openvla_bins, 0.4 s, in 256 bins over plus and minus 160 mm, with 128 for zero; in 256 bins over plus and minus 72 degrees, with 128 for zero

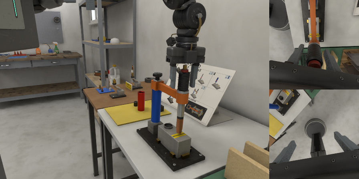R -114 -190 388, 0 95 30, -9 30 -95, 110. L 160 -18 603, 0 95 32, 98 -5 17, 58. Camera 432, 0 -95 -30

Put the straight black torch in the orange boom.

128 128 128 128 128 128 255 128 83 114 128 128 128 134
